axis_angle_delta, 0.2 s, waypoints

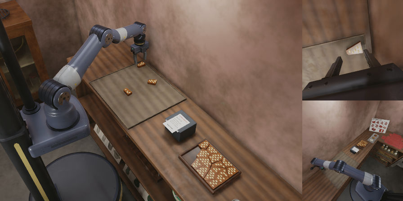R 651 299 65, 0 -1 -100, 99 17 -1, 65. Base. Camera -22 -1029 1130, 36 63 -69, 87 -49 0

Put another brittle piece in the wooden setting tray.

position: 0.2 0.0 -0.8; rotation: 0.15 -0.99 -0.05 0.1
